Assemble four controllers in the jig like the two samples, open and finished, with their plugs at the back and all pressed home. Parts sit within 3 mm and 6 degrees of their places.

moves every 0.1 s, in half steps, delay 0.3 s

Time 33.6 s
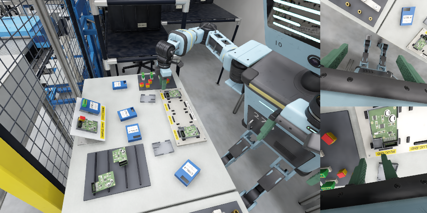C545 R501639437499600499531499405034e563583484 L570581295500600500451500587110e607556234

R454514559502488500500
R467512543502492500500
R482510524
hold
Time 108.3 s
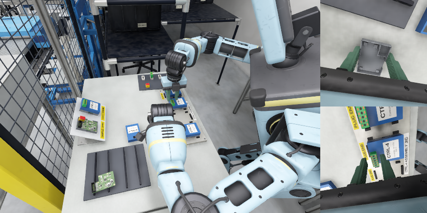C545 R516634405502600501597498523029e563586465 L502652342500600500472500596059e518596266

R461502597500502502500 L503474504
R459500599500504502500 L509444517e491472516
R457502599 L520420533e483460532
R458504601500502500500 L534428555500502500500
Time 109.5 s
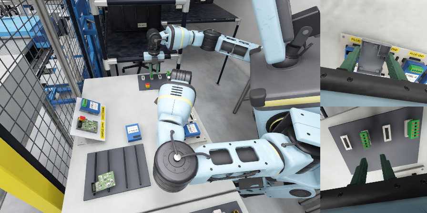C545 R490637466501600499599499517029e566588471 L520637373500600500476500597059e508588298

R495504505 L512530520
L503518508
L500508502
L500504500
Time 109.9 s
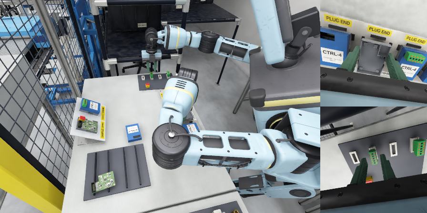C545 R487639471500600499599500517029e564588468 L526644383500600500477500597059e507592308

hold
hold
hold
L500502500
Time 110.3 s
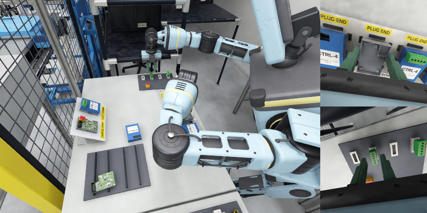C545 R487639471500600500599500517029e564588468 L526646383500600500477500597059e507593309

L500506500500500498500
L500510500
L500510500
L500510500
L500510500
L500508500
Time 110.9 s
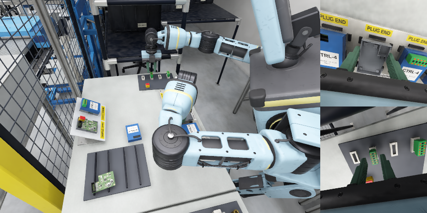C545 R487639471500600500599500517029e564588468 L526647383501600500477500597059e507594309

L500508500
hold
hold
hold
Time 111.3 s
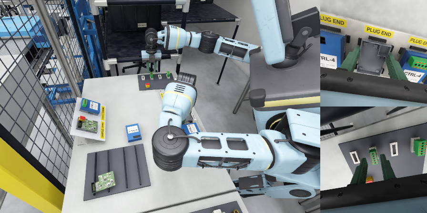C545 R487639471500600500599500517029e564588468 L526649384500600500477500597059e507595308

L500500500
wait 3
R502508500 L500500500500500500514
R502516498502500500500
R502522500
R500522500 L500498500
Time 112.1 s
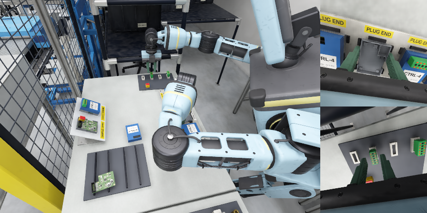C545 R487640471500600500599500517029e564589468 L526649383501600500477500597064e507595308

R500518500 L500490500
R500512500500500500478 L500476498
L495454493
L485440484500498500500
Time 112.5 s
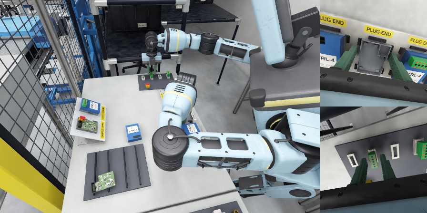C545 R488644471500600501599500517029e565591469 L526648384501600500477500597073e507595309

L463456464
L440480442500496500471
L423496423
R500498498 L413502416500496500500e512500412
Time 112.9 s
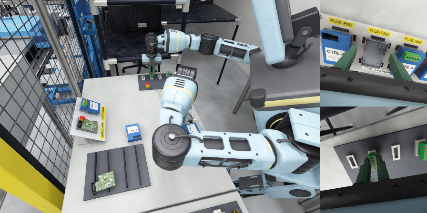C545 R488645471500600501599500517014e565591469 L522638380500600500476500597073e507590304

R500488500 L408502411498496500500e517496416
R502474500 L408498409498496500500e522496419
R503444493 L410496409500496500500e523498429
R505422483 L412500408500494500500e525500434
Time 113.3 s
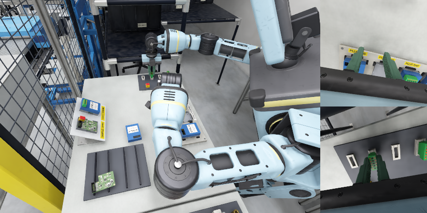C545 R488644471500600501599500517014e565591469 L504638361501600500474500596044e510590285

R512428457 L412502406e522502445
R521450429 L410504409500496502500e519502458
R531476405500498498500 L408508411498494502500e518502464
R536488388 L408512411e512502477
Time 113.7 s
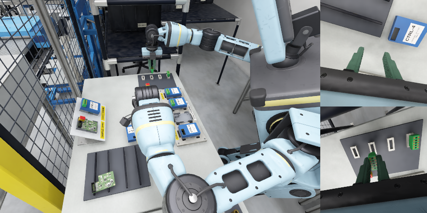C545 R489630466500600501599500517014e566584470 L485637341501600500471500596044e516590270

R541502381498498500500 L406514411500496500500e506504489
R543502378498498500500 L406514411500494500500e502504498
R543502378 L408514411e496506509
R542500376498498498500 L414512418498496502500e491500518
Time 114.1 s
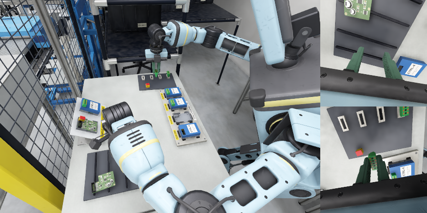C545 R497627443500600501598500518014e568583473 L466640321501600500467500594044e518590265

R542502376 L433510435
R540502377500498498500 L453508456498498502500
R538500377500498500500 L476504478
R538500377 L491502494
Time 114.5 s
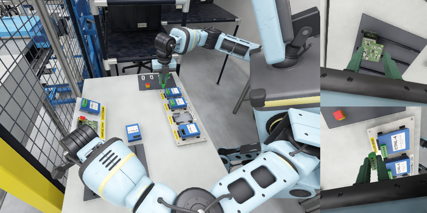C545 R507627417500600500598500519014e564583467 L448642303501600500464500593044e517591268

R538500377498498500500
R538500377
R539502379500498500500
R539502383500498500500
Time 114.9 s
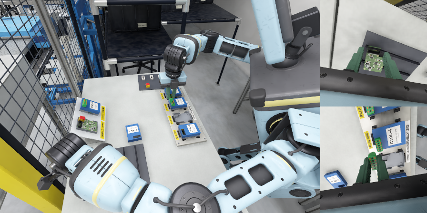C545 R516627390500600500598500521014e558583454 L445643300500600500464500593044e516591270

R534502396
R527508416
R517524448
R509536474
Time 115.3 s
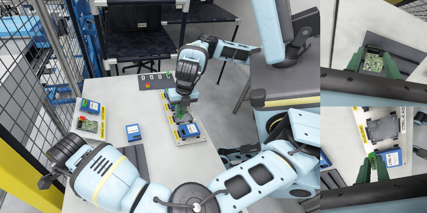C545 R524628365500600501598500522014e553582436 L445643300500600500464500593044e516591270

R502532491
R500520498500498500500
R500510500
R500504500
